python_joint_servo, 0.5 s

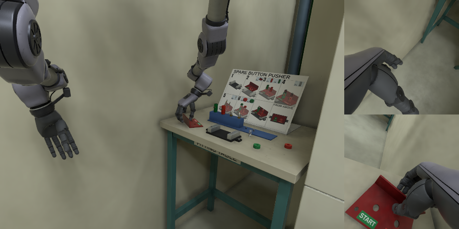R joints 27 12 39 49 -78 -114, 443 -293 885, 0 0 -100, -4 100 0, 32, tips 15 23 125, 23 70 126, 5 70 125, -11 40 66, -27 38 60. L joints -39 6 114 21 -70 8, 129 230 934, -52 -32 -79, -84 1 54, 96, tips 15 12 123, 26 -105 124, 5 -106 125, -16 -106 122, -40 -102 103. Torso joints 730. Base. Camera -553 123 1253, 90 -31 -30, -32 -95 1
right.servo_j([0.468, 0.211, 0.673, 0.849, -1.365, -1.992])
right.gripper.move(0.032)
right.move_thumb(0.015, 0.023, 0.125)
right.move_index(0.023, 0.070, 0.126)
right.move_middle(0.005, 0.070, 0.125)
right.move_ring(-0.011, 0.040, 0.066)
right.move_little(-0.027, 0.038, 0.060)
left.servo_j([-0.673, 0.102, 1.988, 0.364, -1.220, 0.135])
left.gripper.move(0.096)
left.move_thumb(0.015, 0.012, 0.123)
left.move_index(0.026, -0.105, 0.124)
left.move_middle(0.005, -0.106, 0.125)
left.move_ring(-0.016, -0.106, 0.122)
left.move_little(-0.040, -0.102, 0.103)
torso.move(0.730)
base.move(0.000, 0.000, 0.000)

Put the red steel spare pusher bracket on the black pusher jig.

right.servo_j([0.473, 0.211, 0.661, 0.848, -1.359, -1.998])
right.gripper.move(0.021)
right.move_thumb(0.015, 0.029, 0.125)
right.move_index(0.022, 0.064, 0.126)
right.move_middle(0.005, 0.065, 0.125)
right.move_ring(-0.011, 0.041, 0.066)
right.move_little(-0.027, 0.037, 0.060)
left.servo_j([-0.673, 0.102, 1.988, 0.365, -1.220, 0.135])
